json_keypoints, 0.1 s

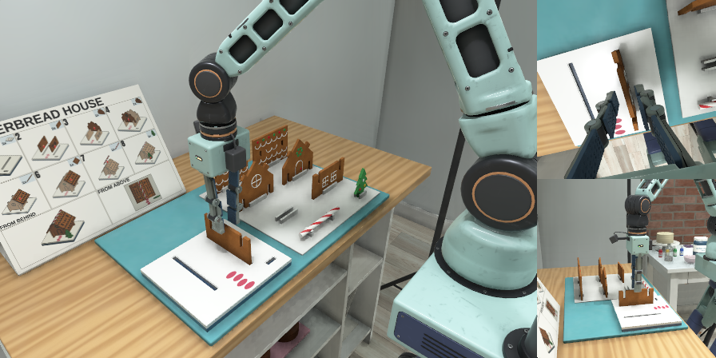R 455 160 110, 1 0 -100, 0 -100 0, 28. Base. Camera -48 572 579, 59 -63 -51, -74 -68 -2
{"arm": {"points": [453.5, 160.8, 229.8, 455.0, 184.3, 109.7, 455.0, 136.3, 109.9]}, "base": [0.0, 0.0, 0.000]}

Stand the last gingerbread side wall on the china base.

{"arm": {"points": [452.9, 154.4, 259.8, 454.0, 177.9, 139.7, 454.7, 129.9, 139.9]}, "base": [-0.2, -0.2, 0.000]}
